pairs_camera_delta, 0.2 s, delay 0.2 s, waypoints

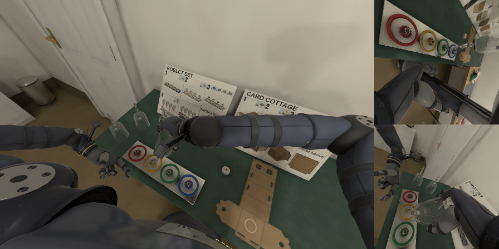R -67 55 495, -20 57 80, -56 -74 39, 68, tips 15 6 124, 24 89 126, 6 89 125, -10 43 56, -22 42 51. L -266 190 521, 58 63 -52, -45 -29 -84, 92, tips 15 7 124, 23 -101 126, 6 -100 125, -10 -40 66, -21 -39 59. Base. Head 20 51. Camera 671, 0 -62 -78

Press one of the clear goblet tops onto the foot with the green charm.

R: position x=-10 y=+26 z=-9 rotation rx=+7.0 ry=+5.5 rz=-15.0 grip=-15 thumb thumb_x=+2 thumb_y=+29 thumb_z=-3 index index_x=-2 index_y=-14 index_z=+0 middle middle_x=+0 middle_y=-14 middle_z=-1 ring ring_x=+0 ring_y=+0 ring_z=+0 little little_x=+1 little_y=-1 little_z=+1 | L: position x=+0 y=-1 z=-1 grip=-1 thumb thumb_x=+1 thumb_y=-1 thumb_z=+0 index index_x=+0 index_y=+1 index_z=+0 middle middle_x=+0 middle_y=+0 middle_z=+1 ring ring_x=+0 ring_y=+0 ring_z=+0 little little_x=+1 little_y=-1 little_z=-1 | base forward=+1 left=+0 turn_left=+0.0 | head pan=-0.2 tilt=+0.0
